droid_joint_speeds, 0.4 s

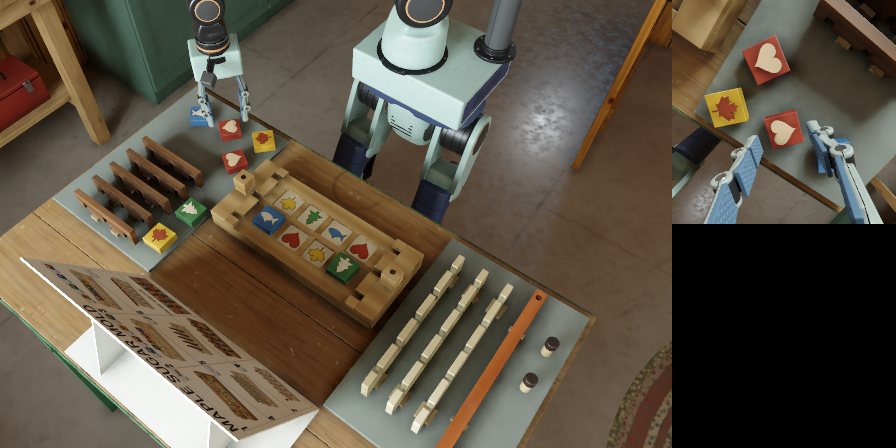R joints 49 26 8 122 -6 32 -87, 333 -266 69, 0 0 -100, 78 -63 0, 60. Torso joints 405. Base. Camera 935 483 999, -46 -34 -82, -61 79 1

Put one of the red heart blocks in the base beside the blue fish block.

[-0.02, 0.14, -0.03, 0.01, -0.04, -0.15, 0.02, 0.57, 0.000, 0.000, 0.000, 0.000]
